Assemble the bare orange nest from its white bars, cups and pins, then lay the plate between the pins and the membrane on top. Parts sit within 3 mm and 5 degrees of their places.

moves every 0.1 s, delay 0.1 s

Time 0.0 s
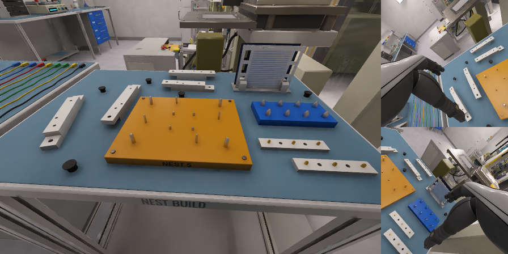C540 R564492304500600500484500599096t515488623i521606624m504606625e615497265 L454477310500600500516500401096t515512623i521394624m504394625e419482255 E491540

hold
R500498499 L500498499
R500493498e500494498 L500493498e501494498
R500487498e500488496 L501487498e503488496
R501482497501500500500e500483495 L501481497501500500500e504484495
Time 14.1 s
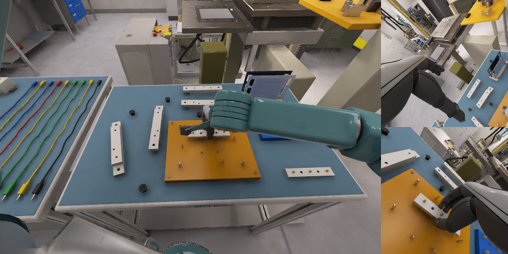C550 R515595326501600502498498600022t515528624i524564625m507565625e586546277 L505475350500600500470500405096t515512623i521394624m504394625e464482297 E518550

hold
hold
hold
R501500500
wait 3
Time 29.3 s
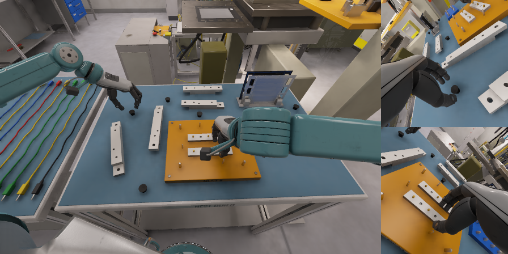C550 R528587308499600501488499599035t515522624i524572626m506572625e604542267 L443595357504600501404504471034t515478625i524430625m506428625e385548290 E518550

R566482483500491500500e560485441 Lt500497499i500502499
R568484483500492500500e553488432 Lt501487497i499507498m500506498
R568486483500492500500e544489426 Lt500498500i500501500m500501500
R568487483500492500500e534490423 Lt500493499i500503500m500504499
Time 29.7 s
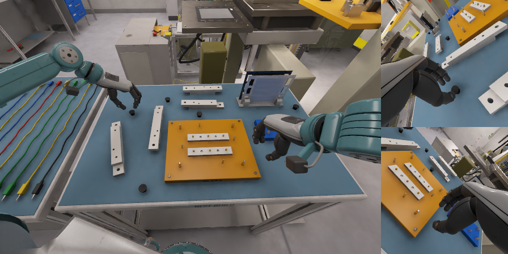C550 R557580301499600502476498597035t515522624i524572626m506572625e627536239 L443595358504600501405504471021t516470623i523435624m506433624e385548290 E518550

R568489483500492500500 Lt499505501i500496501m501498501
R569489484501492499500
R569489484501491499500
R566489484500491500500 Lm500499500
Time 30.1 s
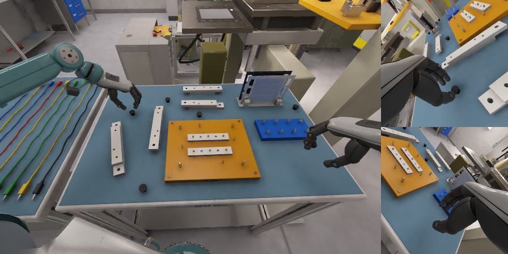C550 R582576295499600503466497594035t515522624i524572626m506572625e633534215 L443595358503600501405504471027t515474624i523432625m507432625e385548290 E518550

R555490486500491500500
R542492489500492500500
R523496494500495499500
R508499498
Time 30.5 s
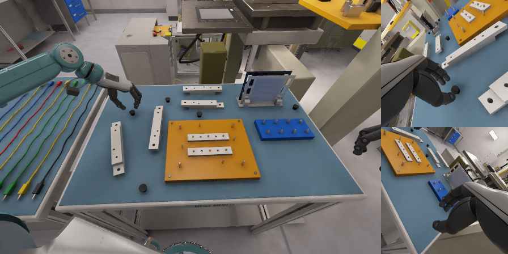C550 R604572289498600503455496589035t515522624i524572626m506572625e633533198 L443595358503600501405504471029t515475624i523431625m507431625e385548290 E518550

hold
hold
L500508499
L501515498499500500500
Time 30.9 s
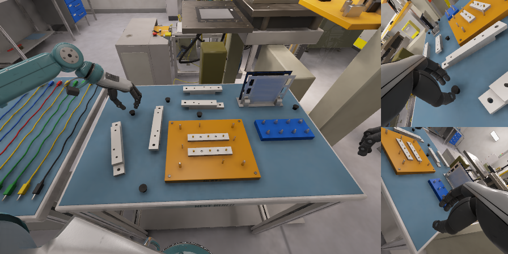C550 R605572289499600503454496589035t515522624i524572626m506572625e633533198 L443595358503600501405504471029t515475624i523431625m507431625e385548290 E518550

L501517498
L500513499
L500507499
hold
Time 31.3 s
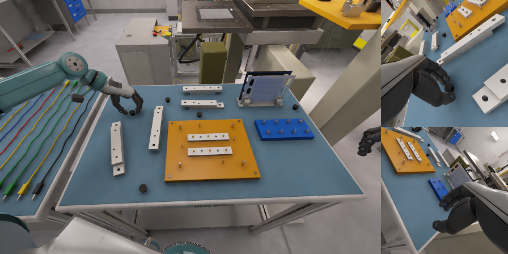C550 R604572289499600503454497589035t515522624i524572626m506572625e633533198 L444602357503600500405503470029t515475624i523431625m507431625e385550290 E518550

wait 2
Lt500496500i500504500m500505500
hold
Lt500496500i500504500m500505500
Lt500497500i500504500m500505500
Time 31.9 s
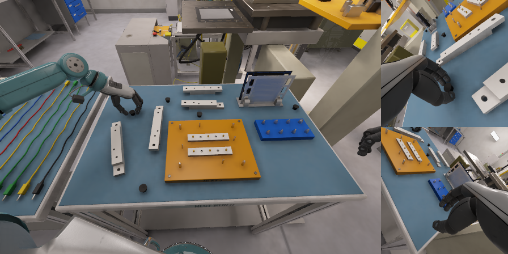C550 R604572289499600503454497589035t515522624i524572626m506572625e633533198 L444602357503600500405503470022t515472624i523435625m507436625e385550290 E518550

Lt500497500i500504500m500505500
Lt500501500i500504500m499500500
Li500505500m500499499
L499500500i500505500
